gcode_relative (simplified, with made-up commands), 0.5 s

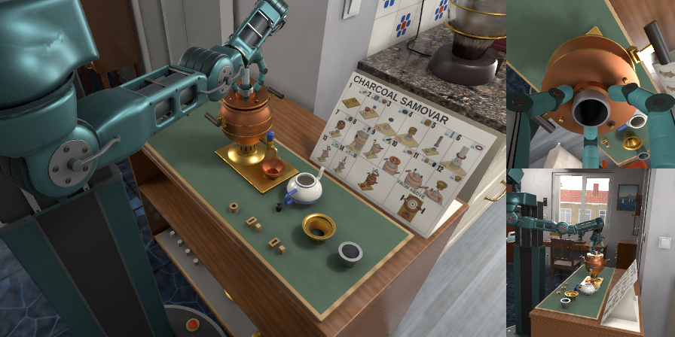R -190 537 256, 0 0 -100, 92 39 0, 48, tips 0 -33 152, 28 16 152, -28 16 152. Base. Camera 526 -23 778, -57 47 -67, 63 77 0

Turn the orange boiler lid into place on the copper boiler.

G91 G1 X-1.1 Y0.7 Z-7.8 A0.0 B0.0 C0.0 S33.2
M100 (middle) 0.0 -1.0 0.0
